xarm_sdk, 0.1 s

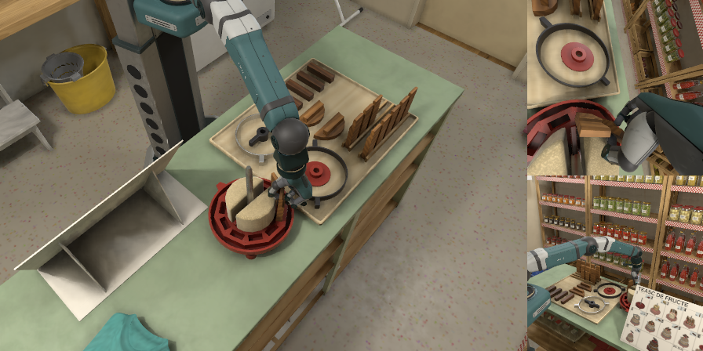R 614 -412 114, -44 -32 -84, 81 26 -52, 9, tips 18 31 107, 19 64 107, 6 45 63. Base. Camera 825 -882 992, -27 49 -83, 88 48 0
arm.set_servo_cartesian([613.9, -411.7, 114.3, -148.2, 8.5, 113.1])
arm.set_gripper_position(75)
arm.move_thumb(17.7, 30.8, 107.1)
arm.move_index(18.5, 63.5, 107.1)
arm.move_middle(6.2, 45.1, 62.6)
base.move(0.0, 0.0, 0.0)

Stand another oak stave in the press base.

arm.set_servo_cartesian([612.0, -413.1, 114.1, -148.2, 8.2, 113.2])
arm.set_gripper_position(79)
arm.move_thumb(17.7, 29.6, 107.2)
arm.move_index(18.4, 64.5, 107.0)
arm.move_middle(6.2, 45.0, 62.6)
base.move(0.2, 0.0, 0.0)
